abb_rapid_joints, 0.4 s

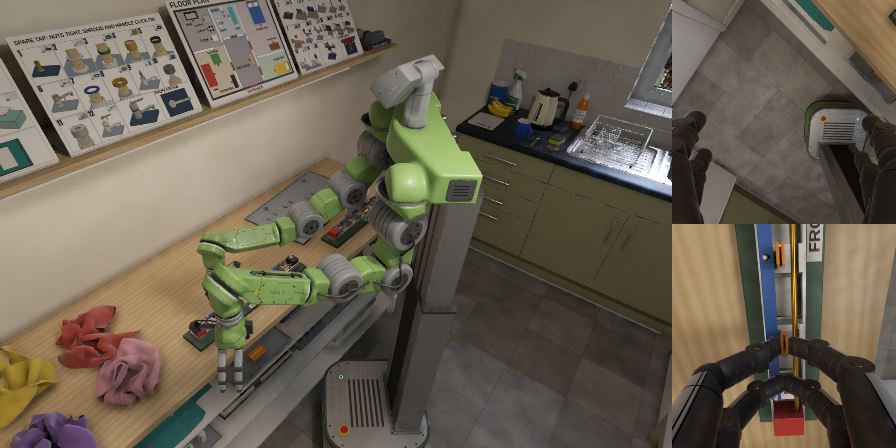R joints -26 41 9 46 140 118 27, 594 54 940, -1 1 -100, -76 65 1, 0, tips 18 -7 145, 18 8 146, -18 4 146, -18 -5 145. L joints 29 2 93 24 75 -165 136, 480 423 1146, 0 0 -100, 0 -100 0, 126, tips 18 74 147, 18 -74 147, -18 -74 147, -18 74 147. Torso joints 818. Base. Camera 311 1092 2068, -6 -80 -60, -100 4 5
T_ROB_R: MoveAbsJ [-25.9,40.9,9.2,45.9,140.5,118.3,26.9], vmax, fine, tool0;
T_ROB_R: g_MoveTo 0.0;
T_ROB_R: Set_thumb [18.2,-6.7,145.5];
T_ROB_R: Set_index [18.4,8.4,145.9];
T_ROB_R: Set_middle [-18.4,4.3,145.5];
T_ROB_R: Set_ring [-18.4,-4.9,145.0];
T_ROB_L: MoveAbsJ [29.4,1.7,92.9,23.7,75.1,-164.9,135.8], vmax, fine, tool0;
T_ROB_L: g_MoveTo 126.1;
T_ROB_L: Set_thumb [18.4,74.0,146.6];
T_ROB_L: Set_index [18.4,-74.1,146.5];
T_ROB_L: Set_middle [-18.4,-74.1,146.5];
T_ROB_L: Set_ring [-18.4,74.1,146.5];
Set_torso [818.4];
Set_base [0.0,0.0,0.0];

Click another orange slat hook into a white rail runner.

T_ROB_R: MoveAbsJ [-25.9,41.2,8.0,45.5,142.0,115.9,28.3], vmax, fine, tool0;
T_ROB_R: Set_thumb [18.3,20.1,128.7];
T_ROB_R: Set_index [18.4,-30.9,117.5];
T_ROB_R: Set_middle [-18.4,-33.2,116.6];
T_ROB_R: Set_ring [-18.4,30.8,118.3];
Set_base [-0.1,-0.1,0.0];
